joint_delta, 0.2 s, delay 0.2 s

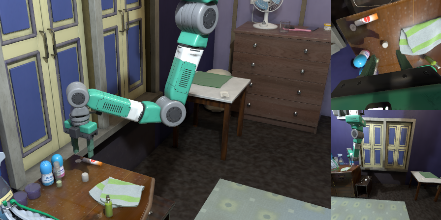R joints 18 14 26 102 -6 -114 -46, 338 -287 786, 0 0 -100, 0 100 0, 56. Torso joints 248. Base. Camera 1228 491 1470, -81 -41 -41, -45 89 0

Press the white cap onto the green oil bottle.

R502504497509498488499500 T459
